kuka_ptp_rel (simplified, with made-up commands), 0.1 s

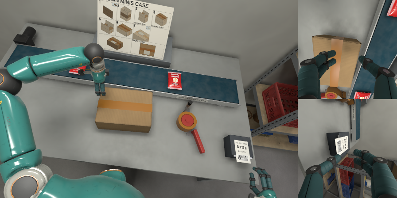R joints -6 38 63 109 92 -68 -38, 363 -591 930, 90 15 -42, 41 6 91, 30, tips 0 -24 145, 12 23 147, -12 23 146. L joints 121 70 -85 95 -73 90 69, 527 214 999, 1 0 -100, 95 32 0, 56, tips 0 37 145, 12 -36 146, -12 -36 147. Torso joints 417. Base. Camera 139 -43 1745, 47 3 -88, 27 -96 11

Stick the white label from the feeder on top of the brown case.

R: PTP_REL {A1 2.95, A2 -4.52, A3 -0.81, A4 -3.38, A5 2.52, A6 1.68, A7 -8.41}
R: GRIP(30.0)
L: GRIP(55.7)
